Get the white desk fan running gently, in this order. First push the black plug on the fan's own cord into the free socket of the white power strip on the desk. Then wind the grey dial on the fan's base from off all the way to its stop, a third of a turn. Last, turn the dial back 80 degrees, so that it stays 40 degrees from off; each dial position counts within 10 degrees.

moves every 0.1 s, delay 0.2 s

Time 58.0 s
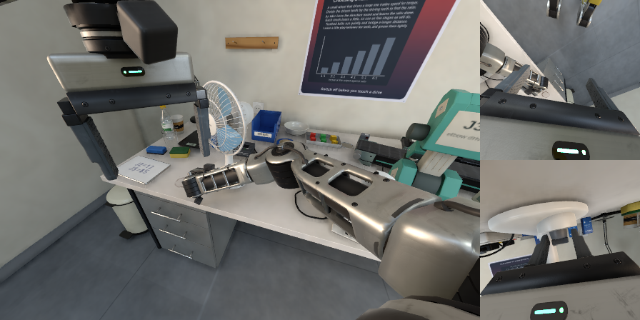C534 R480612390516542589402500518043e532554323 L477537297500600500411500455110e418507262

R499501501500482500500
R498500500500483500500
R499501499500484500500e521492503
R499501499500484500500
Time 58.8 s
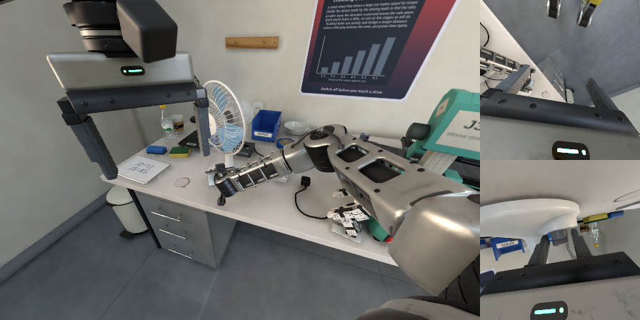C534 R479612390472542586405500470043e553548327 L477536297500600500411500455110e418507262

hold
R500500500
R500500500500500500496
hold
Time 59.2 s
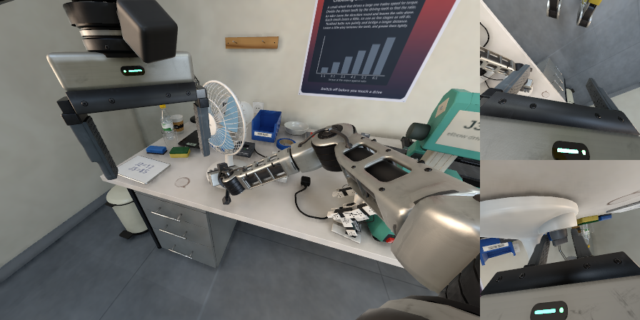C534 R479612390462542583409500458043e556547327 L477536297500600500411500455110e418507262

R500500500500500500496
hold
R500500500500500500496
hold
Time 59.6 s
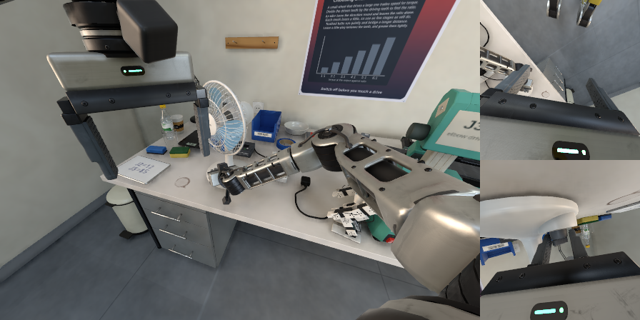C534 R479612390462542582409500458035e556547327 L477536297500600500411500455110e418507262

R500500500500500500496
hold
hold
hold
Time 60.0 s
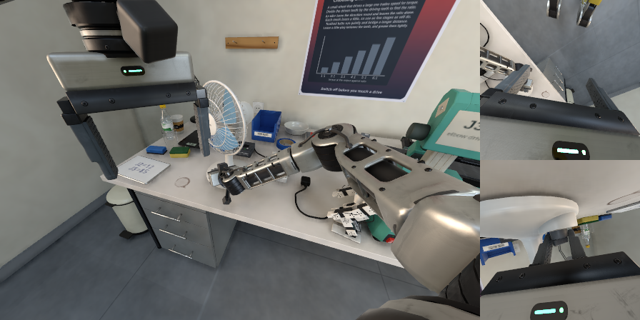C534 R479612390462542583409500458031e556547327 L477536297500600500411500455110e418507262

hold
hold
hold
hold
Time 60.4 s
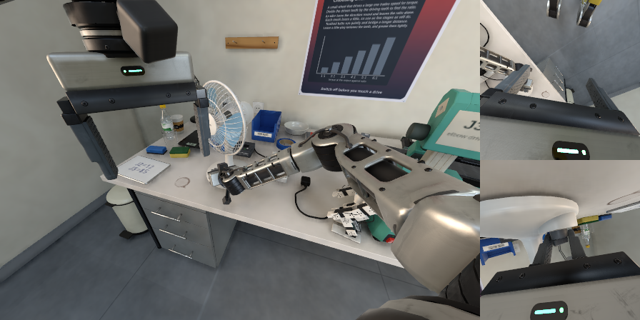C534 R479612390462542583409500458031e556547327 L477536297500600500411500455110e418507262

hold
hold
hold
hold
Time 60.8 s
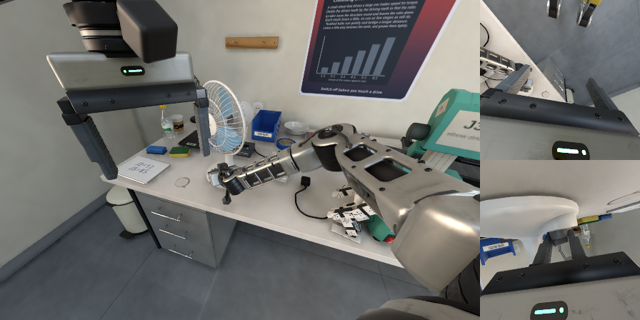C534 R479612390462542583409500458031e556547327 L477536297500600500411500455110e418507262

hold
hold
hold
hold
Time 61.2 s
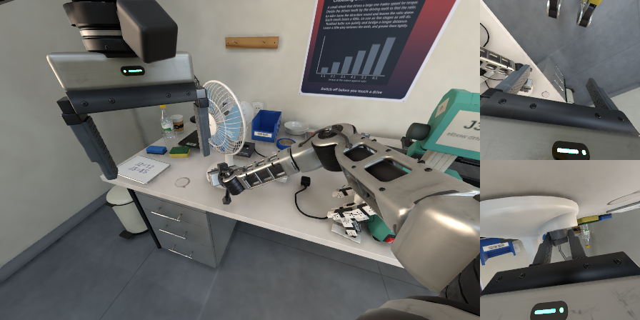C534 R479612390462542583409500458031e556547327 L477536297500600500411500455110e418507262

hold
hold
hold
hold
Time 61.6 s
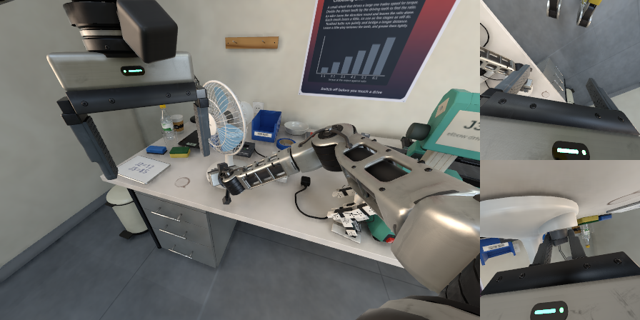C534 R479612390462542583409500458031e556547327 L477536297500600500411500455110e418507262

hold
hold
hold
hold
